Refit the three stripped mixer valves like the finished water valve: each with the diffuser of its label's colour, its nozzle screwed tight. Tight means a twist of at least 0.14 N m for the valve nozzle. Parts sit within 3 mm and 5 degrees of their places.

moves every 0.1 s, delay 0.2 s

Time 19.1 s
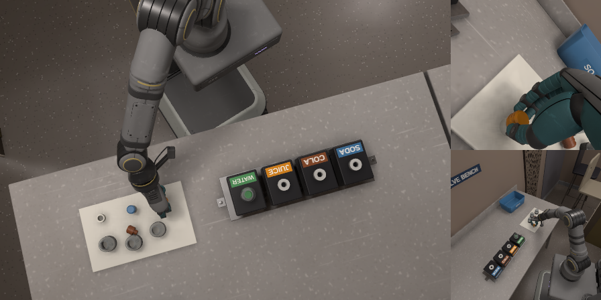C582 R463764253500600501529500404015t513525604i518552606m504553606e477666331

R500488500
R501476500
R501466500
R506457500
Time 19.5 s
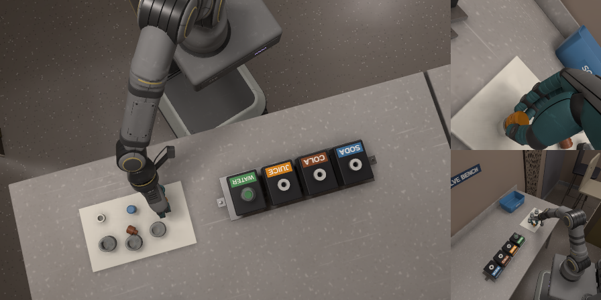C582 R463761253500600501528500404014t513525604i517551605m503552606e477666332

R512451501
R522450502
R534454504
R546465505500500500500t500510498i500494498m500496498
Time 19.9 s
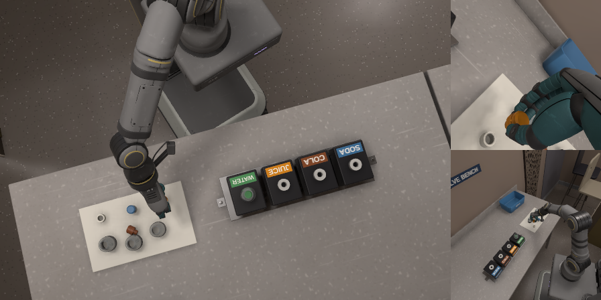C582 R466745253500600500529500404014t513525604i517551605m503552606e481661339

R554477506t500511497m500495498
R558488507i500493498
R560495507t501511497
R561499507
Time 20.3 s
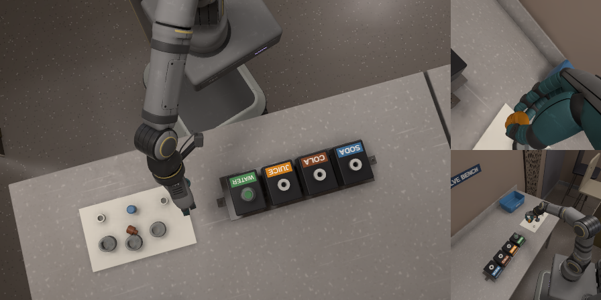C582 R483732255500600500528500404014t513525604i518551605m503552605e486657350

R562500507
R561500507
R561500507
R560501507
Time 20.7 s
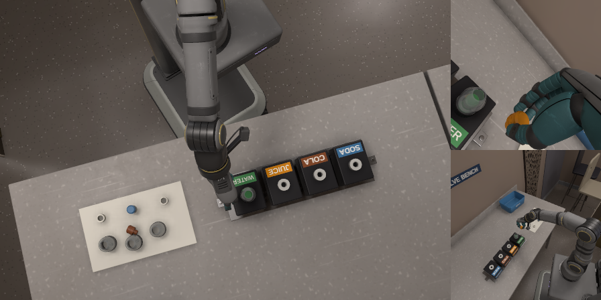C582 R506732258500600500529500404014t513525604i518551605m503552605e489656355

R559504507
R552510506
R541518505
R527522503
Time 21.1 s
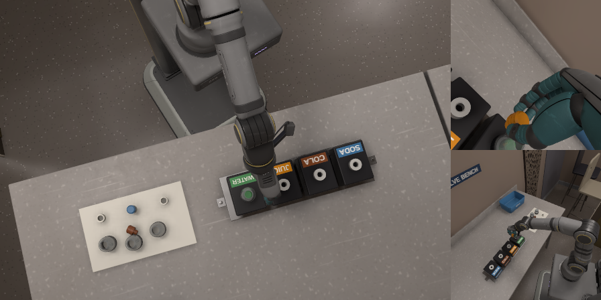C582 R529733261500600500529500404014t513525604i518551605m503552605e492656354

R514522501t500509498i499495499
R505517500t500508498i499496499m501496498
hold
hold
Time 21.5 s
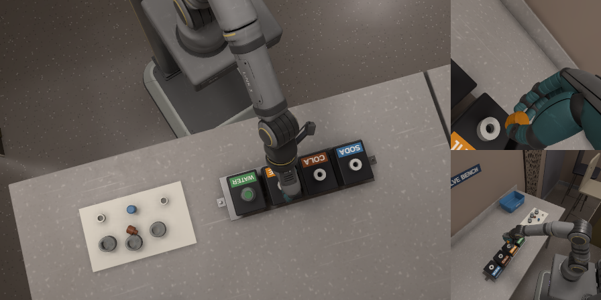C582 R539741262500600500529500404014t513525604i518551605m503552605e497658349

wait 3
R499500499
hold
R499500499
hold
hold
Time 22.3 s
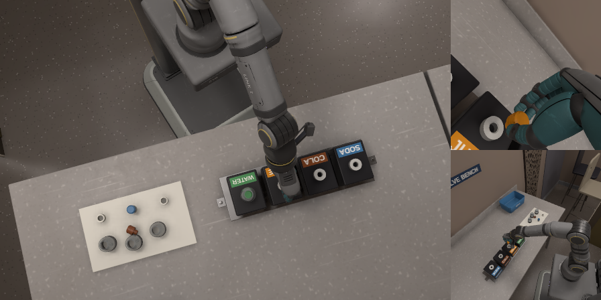C582 R538742262500600500528500404014t513525604i517551605m504552605e497658348

R501504500
R502507501
R503511501
R503511500
R502511500
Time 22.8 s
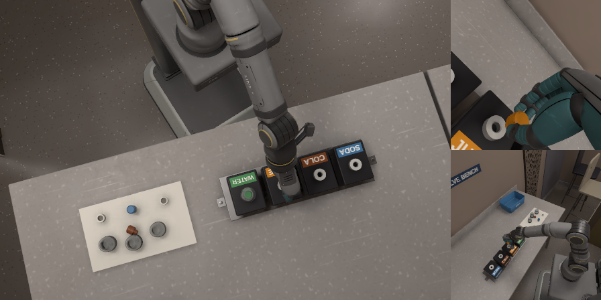C582 R539744262500600500529500404014t513525604i517551605m504552605e498658348

R501510500
R500509500
R500508499
R500507499
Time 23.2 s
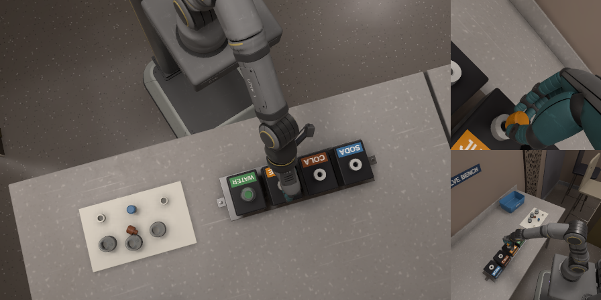C582 R540748263500600500529500404014t513525604i517551605m504552605e499659346

R500505500
R500503500
hold
hold
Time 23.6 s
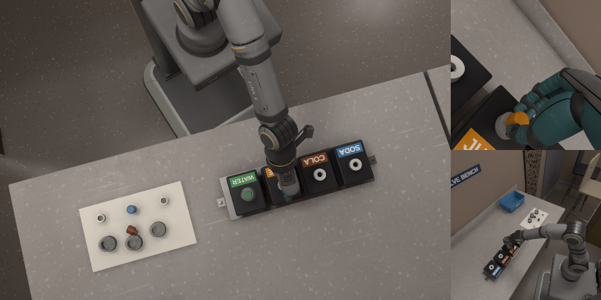C582 R540750263500600500528500404014t513525604i517551605m504552605e500660345

R499502499t501510498i500494498
R499504499t501516496i500490497m500494498
R500506499t501517495
R500507500t501518494i499490496m500493498
